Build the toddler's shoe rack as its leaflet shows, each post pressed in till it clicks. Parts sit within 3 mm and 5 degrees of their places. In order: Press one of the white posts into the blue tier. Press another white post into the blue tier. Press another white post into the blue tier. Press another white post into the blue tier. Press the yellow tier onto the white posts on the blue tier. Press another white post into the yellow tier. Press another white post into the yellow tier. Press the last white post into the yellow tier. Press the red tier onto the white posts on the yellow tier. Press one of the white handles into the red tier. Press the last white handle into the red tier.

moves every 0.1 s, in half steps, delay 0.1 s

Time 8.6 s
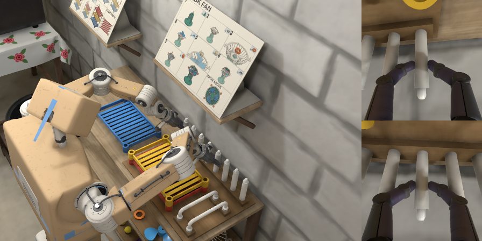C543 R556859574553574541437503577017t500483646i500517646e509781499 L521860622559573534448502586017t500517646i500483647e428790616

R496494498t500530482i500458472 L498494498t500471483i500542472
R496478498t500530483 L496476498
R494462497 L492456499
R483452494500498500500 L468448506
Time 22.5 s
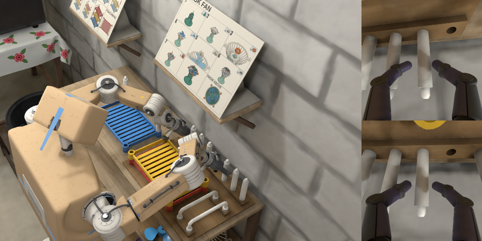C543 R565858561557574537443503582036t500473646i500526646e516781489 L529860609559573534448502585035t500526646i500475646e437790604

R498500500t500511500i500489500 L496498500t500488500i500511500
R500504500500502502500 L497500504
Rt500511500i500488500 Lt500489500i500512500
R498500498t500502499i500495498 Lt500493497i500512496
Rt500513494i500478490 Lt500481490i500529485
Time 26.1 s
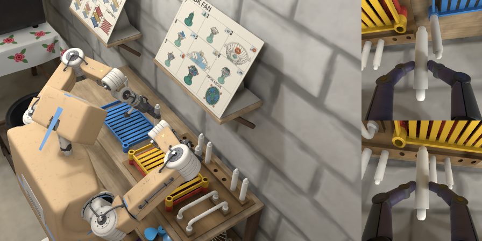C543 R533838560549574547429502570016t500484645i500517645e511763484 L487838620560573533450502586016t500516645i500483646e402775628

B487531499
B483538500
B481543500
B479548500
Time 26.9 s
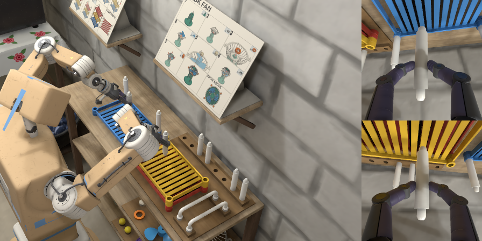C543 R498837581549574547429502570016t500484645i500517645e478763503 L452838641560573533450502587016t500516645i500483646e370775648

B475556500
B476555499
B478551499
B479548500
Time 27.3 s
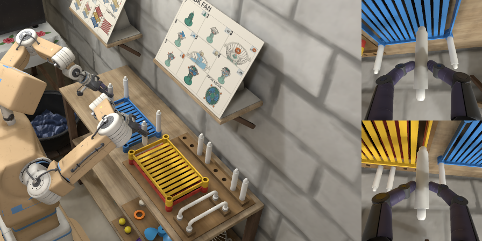C543 R475837594549574546429503571016t500484645i500517645e456763517 L430838655560573533450502587016t500516645i500483646e348775662

B481542500
B484536500
B487529500
B491521500
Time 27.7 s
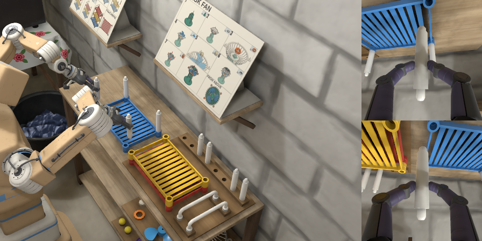C543 R459837604549574546429503571016t500484645i500517645e438763527 L414838665560573533450502587016t500516645i500483646e331775672

B495513499
hold
Lt500471484i500544470
hold
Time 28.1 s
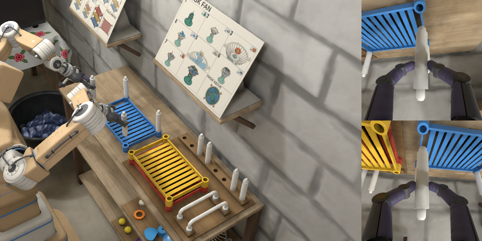C543 R455838607549574546429503571016t500484645i500517645e433764530 L410838667560573533450502587016t500516645i500483646e325775676

hold
hold
hold
hold
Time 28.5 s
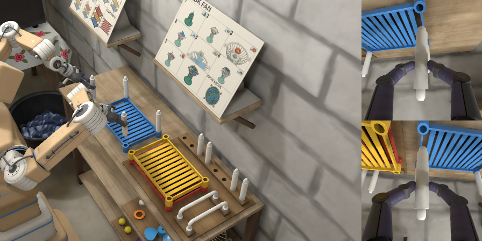C543 R455837607549574546429503571016t500484645i500517645e433763531 L410838667560573533450502587016t500516645i500483646e325775676

R497526494 L497526494498500498500
R497554494 L495554495494500497500
R497564494 L496564497
R500552496502498502500 L496556497498498498500
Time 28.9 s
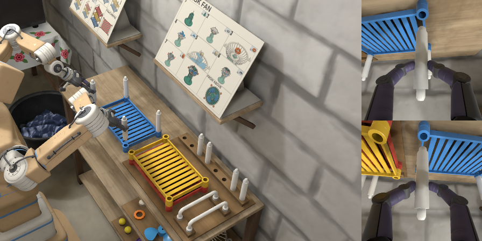C543 R455847606549574546429503571016t500484645i500517645e435769533 L410847667561573531450505587016t500516645i500483646e325782678

R499530494 L495532495
L497510494
hold
hold
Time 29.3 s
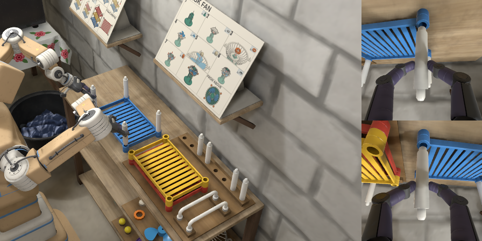C543 R455851606548574547429501570016t500484645i500517645e436772532 L410852666561573531450506586016t500516645i500483646e325785678

hold
hold
L498496498
L498496500
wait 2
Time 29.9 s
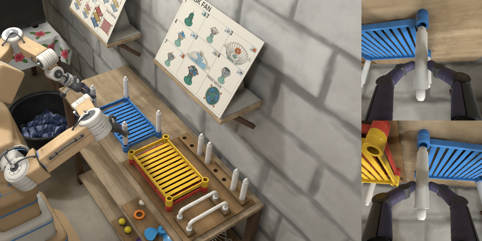C543 R455851606548574547429501570016t500484645i500517645e436772532 L409852667561573531450506586016t500516645i500483646e325785678

hold
R498502500 L498502496500500498500
R498506500500500498500 L498506496
R500508498 L498508498
R500508496 L498506500
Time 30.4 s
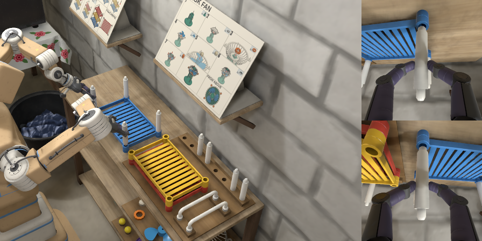C543 R455852606548574547429502570016t500484645i500517645e436772533 L409853666562572531450506586016t500516645i500483646e324786679

R500508498 L498506500
R498508498 L498506498
hold
hold
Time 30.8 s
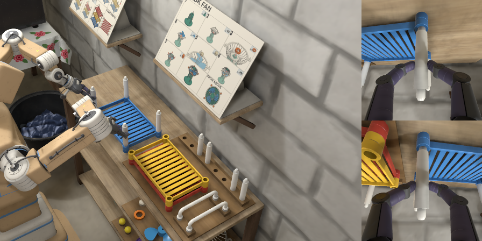C543 R455854606549574547429502570016t500484645i500517645e436774534 L409855667562572531450506586016t500516645i500483646e324787679

hold
R500504496 L500504498
R498512496502500498500 L502512498502500500500
R498516496 L500516498
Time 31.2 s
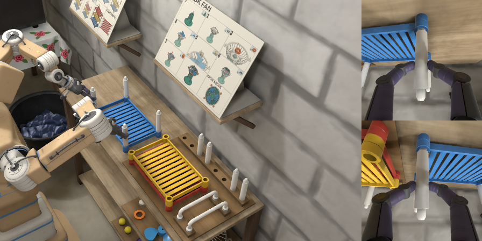C543 R455855606549574547429502570016t500484645i500517645e436774534 L409856667562572531450506586016t500516645i500483646e324788679

R500516498 L500514498
R500512496 L498510498
Re498504504
R502506498 L500502500
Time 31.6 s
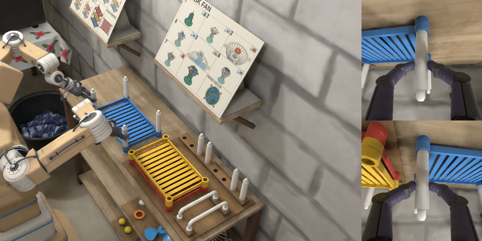C543 R455857606550572548429502570016t500484644i500517645e437776534 L409858667563571531450506586016t500516645i500483646e324790679

R502500498 L500496500
R500494498 L500492500
R500490496 L500488500
hold
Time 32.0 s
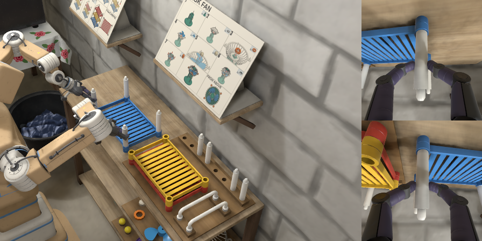C543 R455856606549573548429502570016t500484644i500517645e436775534 L410858667562572531450506586016t500516645i500483646e324789679

hold
Lt500471485i500545469
R500496496
Rt500522489i500466482 Lt500478490i500536479
R500502496t500508497i500487496 L498500498t500492497i500514495e502500500
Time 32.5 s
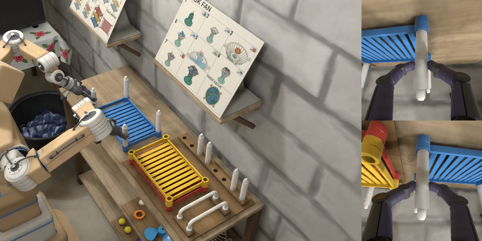C543 R455856606549573548429502570016t500484644i500517645e436774534 L410857667562572531450506586016t500516645i500483646e324789679

R500508496t500499500i500501500 L498506498t500501500i500499500
R500506496t500497500i500503500 Lt500503500i500497500
Rt500495500i500504500 L498496498t500505500i500496500
R500498496t500490501i500508500 L498494498t500511500i500491500
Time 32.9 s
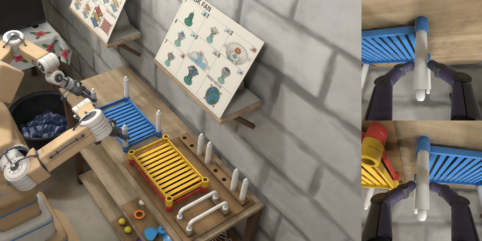C543 R455857606549573548429502570022t500481645i500520646e436775535 L409858667562572531450506586022t500519646i500480647e324789679

R495490495i500509500 L493488495t500509500i500490499
R486478488i500506500 L481474490i500494500
R479468478i500502500 L466460484i500498500
R480462466498502502500 L454456469498500502500e487456495
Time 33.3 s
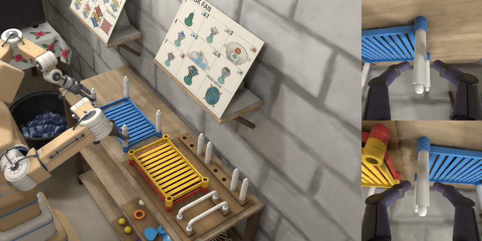C543 R453854605549573548429502570039t500472646i500528646e436774534 L407854666562572531450506586041t500528646i500471646e323787680

R489462455497502504500 L450458456497498506500i500501500e504434481
R513472442495504507500 L475464445495494513500e537418459
R535482435493506511500 L515472440494492517500e567416438
R551486437490508513500t500499500 L558480447494492517500e580436428
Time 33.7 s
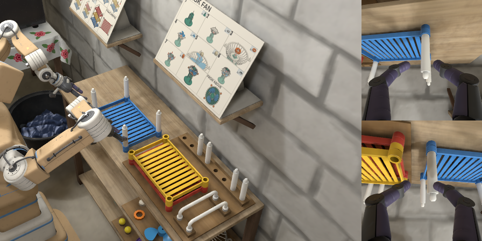C543 R453848594548576544430502572039t500472646i500528646e437768527 L400847657558576530447506585040t500528646i500472646e324774676

R560480444489508511500 L584482458496494515500
R563474452489508511500 L596480464496494515500
R560472463491506511500 L594480465495494513500
R544474483491506509500 L581482468495496509500
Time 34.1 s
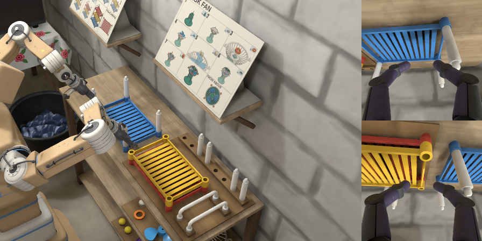C543 R466844583542583536434501575040t500471646i500528646e442766513 L418844648546583530442502582040t500528646i500472646e342765660

R527478503493506507500 L560488477497498506500
R509484511 L529492488498498502500
L508496497
R496496500500500500500
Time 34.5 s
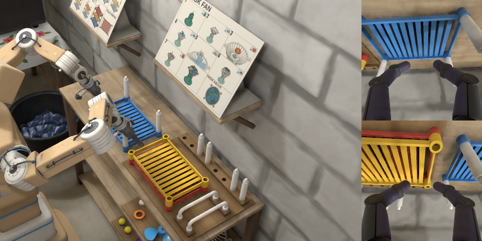C543 R472841582539586532436501577040t500471646i500528646e441765512 L428842644542586529441501580040t500528646i500472646e352766649

L496498500
hold
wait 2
L496498500
R496498502 L494498503
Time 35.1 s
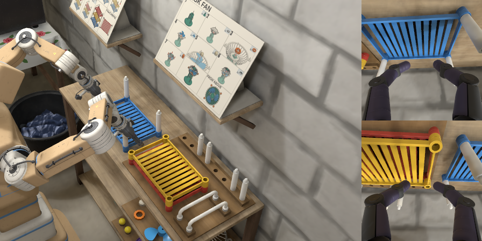C543 R472841582539586532436501577040t500471646i500528646e441765512 L428842644542586529441502581040t500528646i500472646e352766649

hold
hold
hold
hold
B501495500
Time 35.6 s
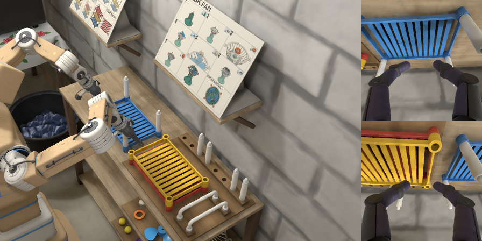C543 R471842583539586532436501577040t500471646i500528646e441766512 L428842644542586530441502581040t500528646i500472646e352766650

B504485500
B507473500
B509462500
B511453501
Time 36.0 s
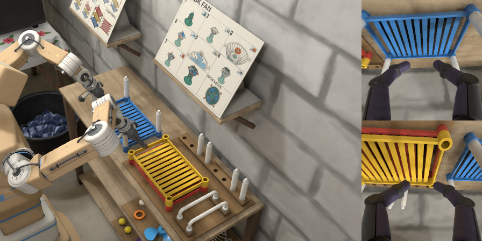C543 R480841576539586532436501577040t500471646i500528646e450766505 L436842638543586529441502581040t500528646i500472646e360767642

B513446501
B515440500
B516437500
B516437500
